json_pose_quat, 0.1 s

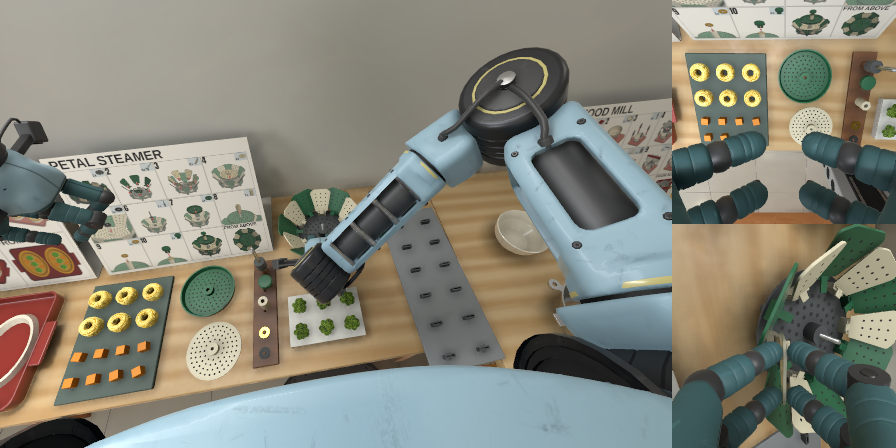R 394 -19 102, 56 -5 -83, 83 -4 56, 2, tips 19 -8 131, 19 10 131, -19 10 131, -19 -9 130. L 368 323 322, 0 0 -100, 0 -100 0, 20, tips 19 18 109, 19 -18 109, -19 -18 109, -19 18 109. Base. Head -9 57. Camera 122 -9 644, 53 -8 -84, -15 -99 0
{"right": {"position": [0.394, -0.019, 0.102], "rotation": [0.219, 0.695, 0.656, 0.197], "gripper": 0.002, "thumb": [0.019, -0.008, 0.131], "index": [0.019, 0.010, 0.131], "middle": [-0.019, 0.010, 0.131], "ring": [-0.019, -0.009, 0.130]}, "left": {"position": [0.368, 0.323, 0.322], "rotation": [0.000, 1.000, 0.000, -0.001], "gripper": 0.020, "thumb": [0.019, 0.018, 0.109], "index": [0.019, -0.018, 0.109], "middle": [-0.019, -0.018, 0.109], "ring": [-0.019, 0.018, 0.109]}, "base": [0.000, 0.000, 0.000], "head": [-0.152, 0.998]}

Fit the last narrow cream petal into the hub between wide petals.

{"right": {"position": [0.392, -0.019, 0.105], "gripper": 0.012, "thumb": [0.019, -0.014, 0.131], "index": [0.019, 0.013, 0.132], "middle": [-0.019, 0.014, 0.131], "ring": [-0.019, -0.013, 0.130]}, "left": {"ring": [-0.019, 0.018, 0.110]}, "head": [-0.150, 0.998]}
